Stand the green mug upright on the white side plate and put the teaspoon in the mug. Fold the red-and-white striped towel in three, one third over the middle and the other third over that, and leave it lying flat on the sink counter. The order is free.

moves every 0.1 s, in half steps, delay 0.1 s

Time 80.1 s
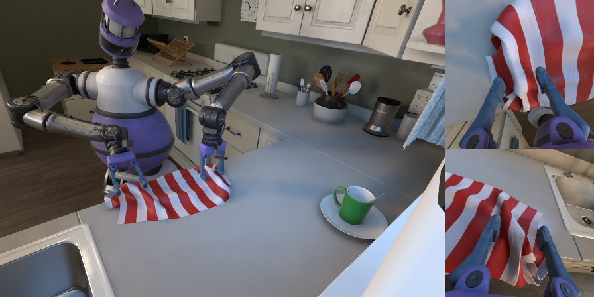C529 R437632407549544425416500445068e332593458 L500634434505600493414500449058e528550506

R507526492500498500500 L506526494500498500500
R514516480500496500500 L510516487500496500500
R520510470502496501500 L514506480500496500500
R524510463502496501500 L519506476500496500500
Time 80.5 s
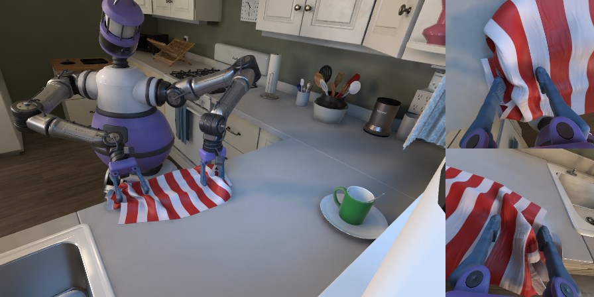C529 R440635403551544426417500444069e335595459 L501637432505600493415500447058e529552503

R524510463502496501500 L521506475500496500500
R524510463502496501500 L520506477500494500500
R524510463500496500500 L517506478
R526510464500494500500 L519506476500496500500e494498483
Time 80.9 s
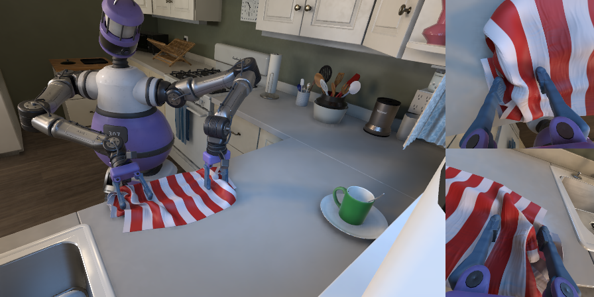C529 R444635397553544427419500441069e341595459 L505637428505600492417500444058e529554501

R526512464502494501500 L520506477500494500500e494498483
R524512463502496501500 L520506477501494498500
R523512465502496501500 L517506478
R520512470 L515506481500496500500
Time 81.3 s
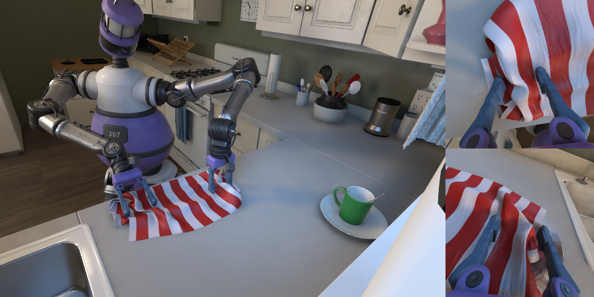C529 R449635389556544429422500438069e349594461 L509637423505600493419500441058e528553498

R513510478502498501500 L511506485
R507510488 L507506492
hold
hold
